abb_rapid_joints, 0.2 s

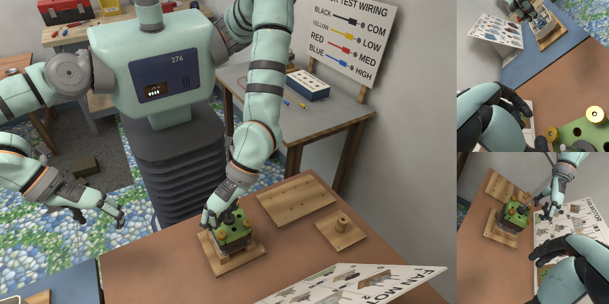R joints 41 85 -26 121 121 -71 3, 423 -255 211, 0 0 -100, 51 86 0, 65, tips 12 1 104, 20 78 105, 5 79 105. L joints 133 24 -142 92 37 22 81, 502 -31 161, -1 1 -100, -32 95 1, 17, tips 14 -18 90, 14 -61 91, 5 -36 62. Torso joints 245. Base. Camera 833 -146 664, -69 30 -66, 43 90 -5
T_ROB_R: MoveAbsJ [41.4,85.4,-26.1,121.2,121.5,-70.8,3.2], vmax, fine, tool0;
T_ROB_R: g_MoveTo 64.7;
T_ROB_R: Set_thumb [12.2,1.1,103.9];
T_ROB_R: Set_index [20.2,78.3,105.3];
T_ROB_R: Set_middle [5.0,78.5,104.9];
T_ROB_L: MoveAbsJ [133.1,23.6,-142.4,92.0,37.5,21.6,80.6], vmax, fine, tool0;
T_ROB_L: g_MoveTo 17.4;
T_ROB_L: Set_thumb [14.2,-18.4,90.2];
T_ROB_L: Set_index [13.8,-60.5,91.2];
T_ROB_L: Set_middle [5.4,-36.3,61.8];
Set_torso [244.8];
Set_base [0.0,0.0,0.0];

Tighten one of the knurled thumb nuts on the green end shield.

T_ROB_R: MoveAbsJ [41.4,85.5,-26.0,121.5,121.4,-70.7,3.4], vmax, fine, tool0;
T_ROB_R: g_MoveTo 64.8;
T_ROB_R: Set_thumb [12.2,1.0,103.9];
T_ROB_R: Set_index [20.2,78.8,105.3];
T_ROB_R: Set_middle [5.0,78.4,104.9];
T_ROB_L: MoveAbsJ [128.2,22.1,-140.7,88.3,37.5,19.9,79.1], vmax, fine, tool0;
T_ROB_L: g_MoveTo 17.8;
T_ROB_L: Set_thumb [14.6,-17.7,90.3];
T_ROB_L: Set_index [13.6,-61.0,91.2];
T_ROB_L: Set_middle [5.4,-36.2,61.1];
Set_base [0.0,0.2,0.0];
